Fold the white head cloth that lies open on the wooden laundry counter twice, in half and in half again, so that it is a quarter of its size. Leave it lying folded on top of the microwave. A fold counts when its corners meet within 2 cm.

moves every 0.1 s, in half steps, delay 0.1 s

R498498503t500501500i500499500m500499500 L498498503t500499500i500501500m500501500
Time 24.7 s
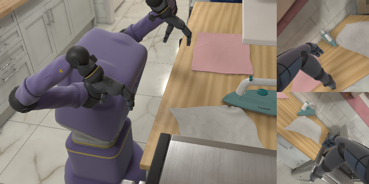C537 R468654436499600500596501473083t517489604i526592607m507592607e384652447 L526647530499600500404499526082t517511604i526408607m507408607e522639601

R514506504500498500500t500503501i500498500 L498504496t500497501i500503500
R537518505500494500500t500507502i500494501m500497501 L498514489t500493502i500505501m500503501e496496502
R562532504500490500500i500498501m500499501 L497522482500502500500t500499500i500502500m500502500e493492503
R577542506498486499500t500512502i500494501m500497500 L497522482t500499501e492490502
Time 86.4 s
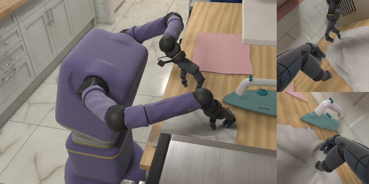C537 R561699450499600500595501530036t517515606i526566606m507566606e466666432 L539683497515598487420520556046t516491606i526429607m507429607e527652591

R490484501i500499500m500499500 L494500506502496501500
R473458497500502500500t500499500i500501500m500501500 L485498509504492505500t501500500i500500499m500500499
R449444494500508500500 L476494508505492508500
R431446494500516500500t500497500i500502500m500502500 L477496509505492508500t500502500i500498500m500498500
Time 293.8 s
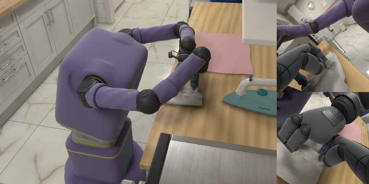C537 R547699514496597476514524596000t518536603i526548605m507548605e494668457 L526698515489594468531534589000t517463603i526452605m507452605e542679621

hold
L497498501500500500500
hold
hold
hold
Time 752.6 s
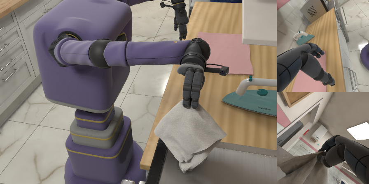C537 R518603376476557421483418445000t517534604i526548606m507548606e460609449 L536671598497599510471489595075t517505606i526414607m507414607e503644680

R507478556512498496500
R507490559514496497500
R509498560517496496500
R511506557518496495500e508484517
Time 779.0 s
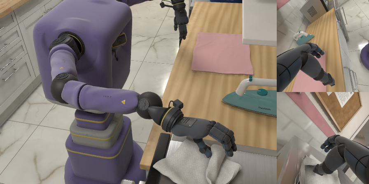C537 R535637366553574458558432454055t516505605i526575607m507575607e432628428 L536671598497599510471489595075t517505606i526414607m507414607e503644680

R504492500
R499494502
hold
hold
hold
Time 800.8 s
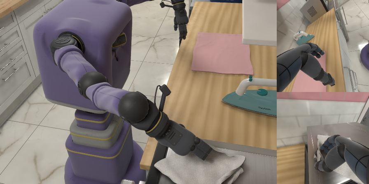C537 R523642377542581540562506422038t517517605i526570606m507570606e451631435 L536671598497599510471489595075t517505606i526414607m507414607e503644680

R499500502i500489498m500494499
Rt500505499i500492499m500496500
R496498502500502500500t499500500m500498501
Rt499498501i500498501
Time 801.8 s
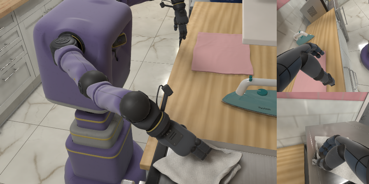C537 R523643376543581540560507420022t517523605i526561606m507561606e451632435 L536671598497599510471489595075t517505606i526414607m507414607e503644680

R502500501502522501500t500493500i500503500m500503500
R502500501503522502500t500495501m500503501
R499500502502514501500m500503501
Rm500503501
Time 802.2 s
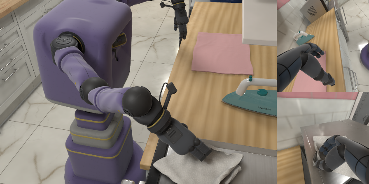C537 R524642376547581534548509413030t517517605i526563606m507563606e451638435 L536671598497599510471489595075t517505606i526414607m507414607e503644680

Rm500503501
R499500502m500503501
Rm500503501
Rm500503501
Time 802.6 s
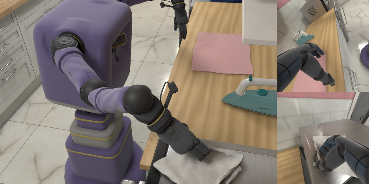C537 R524642376548581533546509412032t517516606i526564606m507564606e451639435 L536671598497599510471489595075t517505606i526414607m507414607e503644680

R498500503502500501500t500502499m500502500
R499500502502506501500t501508499i500496499m500498500
R501500498503512502500t501513497i500492498m500496499
R502500497503514502500t501515497i500490498m500495499
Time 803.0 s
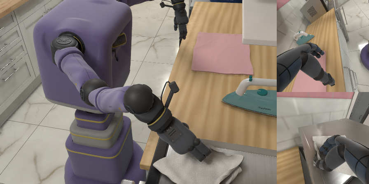C537 R525642376549581532542510410023t517522605i526561606m507561606e451639435 L536671598497599510471489595075t517505606i526414607m507414607e503644680

R503500499503514502500t501512497i500491498m500496499
Rt500508498i500492498m500497500
Ri500494499
Rt500500501i500497500
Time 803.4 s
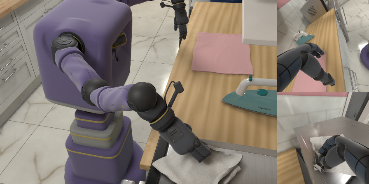C537 R525643375550581530536512408004t518534602i526554604m507554604e452639436 L536671598497599510471489595075t517505606i526414607m507414607e503644680

Rt500497502i500499501
Rt499495502i500500501m500502501
hold
Rt499496501i500500501m500501501
Rt500497501
Rt500497501i500501501m500502501
hold
R497498501
R496488502496502500500
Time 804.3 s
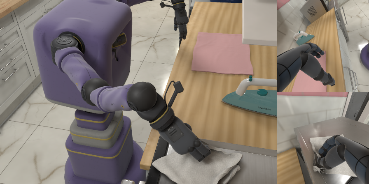C537 R525642375550581530536511408012t517527605i526555606m507555606e452639436 L536671598497599510471489595075t517505606i526414607m507414607e503644680

R497478505489502498500
R496470507483500501500t500498500i500501500
R494466510476500504500t500495500i500503500m500503500
R490468515471502505500t500492500i500506500m500506500
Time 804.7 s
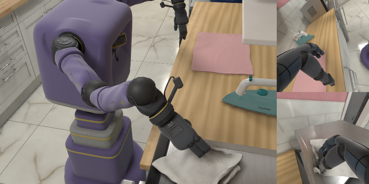C537 R525638376550584522536503407014t517526605i526556606m507556606e451642435 L536671598497599510471489595075t517505606i526414607m507414607e503644680

R490472520467502507500i500505500m500505500
R488476523465502511500t500493500i500506500m500506500
R489482524466504512500
R489488524466506512500t500494500i500505500m500505500
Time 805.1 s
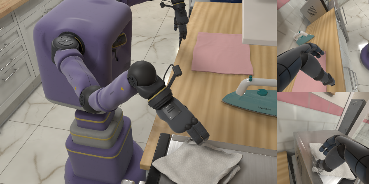C537 R524633379545589502535484408027t517519605i526562606m507562606e449647434 L536671598497599510471489595075t517505606i526414607m507414607e503644680

R487492525466508512500i500504500m500504500
R487494525466510512500t500494500i500506500m500506500
R488496526466510512500i500504500m500504500
R488498526466508512500t500494500i500506500m500506500
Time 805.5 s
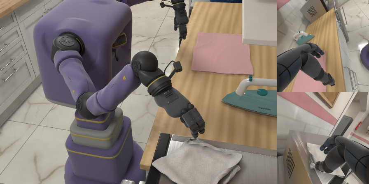C537 R521632383536590476532464413039t517513605i526567606m507567606e445652433 L536671598497599510471489595075t517505606i526414607m507414607e503644680

R488498526466508512500i500504500m500504500
R490496522472508511500t500494500i500505500m500505500
R491496518476508508500
R494498513485504505500
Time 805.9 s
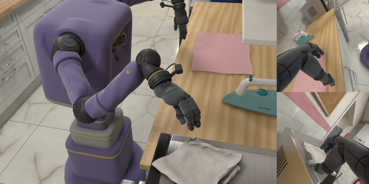C537 R519632388525583451531445423052t516507605i526574606m507574606e442656433 L536671598497599510471489595075t517505606i526414607m507414607e503644680

R497498505
R497498501
hold
hold
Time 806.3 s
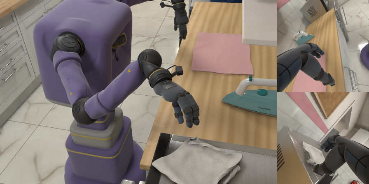C537 R519632389524581447531442425055t516505605i526575606m507575606e441657433 L536671598497599510471489595075t517505606i526414607m507414607e503644680

hold
hold
R498498499
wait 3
R495498492497488501500e478498490
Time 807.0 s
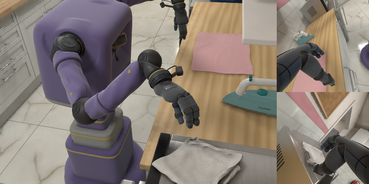C537 R519632389524581447531442425055t516505605i526575606m507575606e441657433 L536671598497599510471489595075t517505606i526414607m507414607e503644680

R492502483493474500500
R489506476492468497500
R492508476493466496500
R495510478493468496500
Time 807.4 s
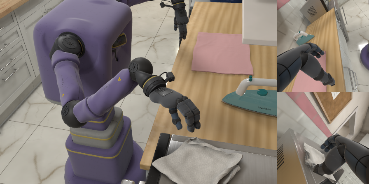C537 R518634384536579449546438436055t516505605i526575606m507575606e430657429 L536671598497599510471489595075t517505606i526414607m507414607e503644680

R499512483496474495500
R503508488498486496500
R508504491
R510502495
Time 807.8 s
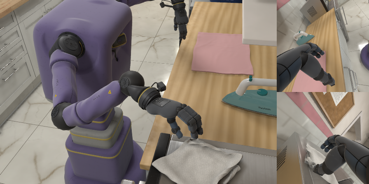C537 R519636381543577453552436444055t516505605i526575606m507575606e425657428 L536671598497599510471489595075t517505606i526414607m507414607e503644680

R510498495
R510496495
R509496496
R509496496
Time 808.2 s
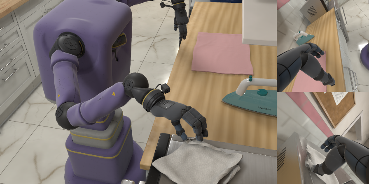C537 R522636379543577453552436444055t516505605i526575606m507575606e429658429 L536671598497599510471489595075t517505606i526414607m507414607e503644680

R509496496
R504496498
hold
hold
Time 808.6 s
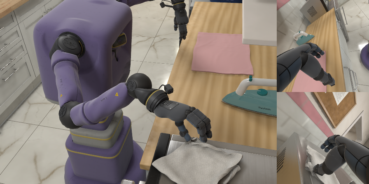C537 R523636379543577453552436444055t516505605i526575606m507575606e431657429 L536671598497599510471489595075t517505606i526414607m507414607e503644680

R501496498500498500500
R506498494
R509498494498498499500
R508496495
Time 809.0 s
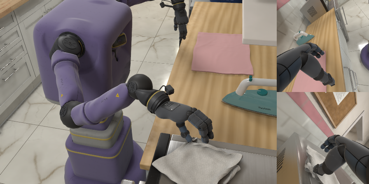C537 R525636377544576453553435445055t516505605i526575606m507575606e432657430 L536671598497599510471489595075t517505606i526414607m507414607e503644680

R502496497
hold
hold
R497498501
R499506502501500498500
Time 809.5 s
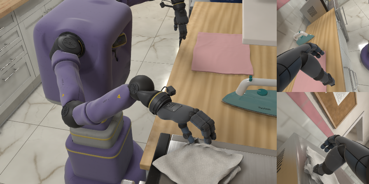C537 R526636377544576453553435445055t516505605i526575606m507575606e433657430 L536671598497599510471489595075t517505606i526414607m507414607e503644680

R500514500503502499500
R502518501
R501518503
R499518502
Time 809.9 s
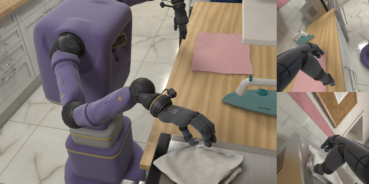C537 R526639377544576453552435444052t516508605i526575606m507575606e433658430 L536671598497599510471489595075t517505606i526414607m507414607e503644680

Rt501496501
Rt501493501
R501512498t501491501
Rt501489500
R501514498t501488500
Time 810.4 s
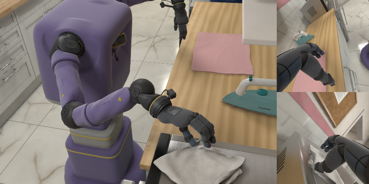C537 R526639377544576453552435444048t517512606i526575606m507575606e432659430 L536671598497599510471489595075t517505606i526414607m507414607e503644680

Rt501487499
Rt501485499
Rt500484499
Rt500483499
R503514499t500483499
Rt500482498
hold
Rt501482498
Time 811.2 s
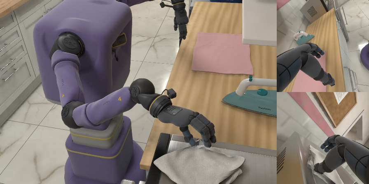C537 R526639377545576453551435444051t517508606i526575606m507575606e433659430 L536671598497599510471489595075t517505606i526414607m507414607e503644680

Rt501482498
Rt501481498
hold
Rt501482497
R498498499500500500500
R504496498501500503500
R507496500501498503500
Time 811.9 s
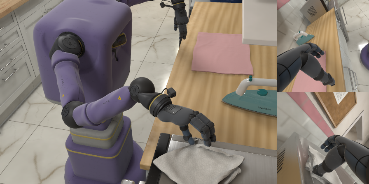C537 R526637376544576453552435444061t518499605i526575606m507575606e434658430 L536671598497599510471489595075t517505606i526414607m507414607e503644680

R504488505t500492497
R497478512499502502500t500496498
R487478532501518503500t500502498
R476482553503536502500t499509502
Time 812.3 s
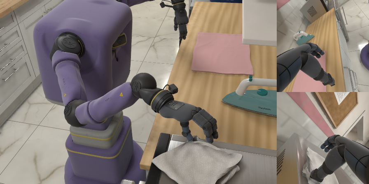C537 R526634379540578451550437441066t517493603i526575606m507575606e436657431 L536671597497599510471489595075t517505606i526414607m507414607e503644680

R472490563503546502500t499510503
R471496560505544503500t500509503
R480500539503528502500
hold
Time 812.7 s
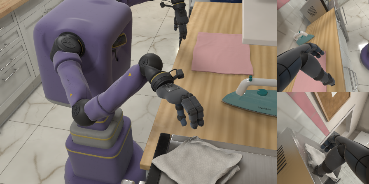C537 R520633390524579444532439428056t517504606i526575606m507575606e441659433 L536671598497599510471489595075t517505606i526414607m507414607e503644680

R496498502500502500500t500501500
hold
R499498502500502500500
R508502503498514499500
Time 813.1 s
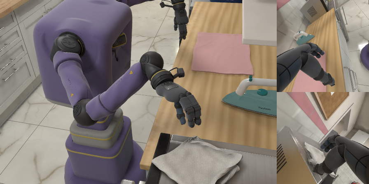C537 R520634391523579444531439427055t517505606i526575606m507575606e442659433 L536671598497599510471489595075t517505606i526414607m507414607e503644680

R514508504497526498500
R516514501494532498500
R514514492494532498500
R508512488498524499500
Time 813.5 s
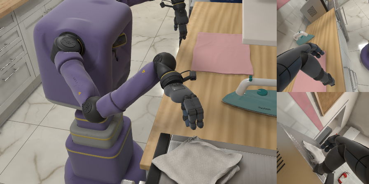C537 R524636390511577437514436424055t517505606i526575606m507575606e451659438 L536671598497599510471489595075t517505606i526414607m507414607e503644680

R502510485500518500500
R498506485
R498502485
R498498485
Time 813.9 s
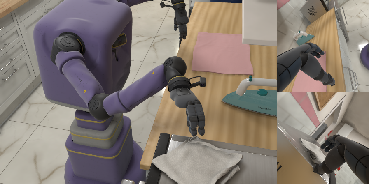C537 R524638386506577436508436424055t517505606i526575606m507575606e453658439 L536671598497599510471489595075t517505606i526414607m507414607e503644680

R500496486
R500496486
R499496487
R499494487
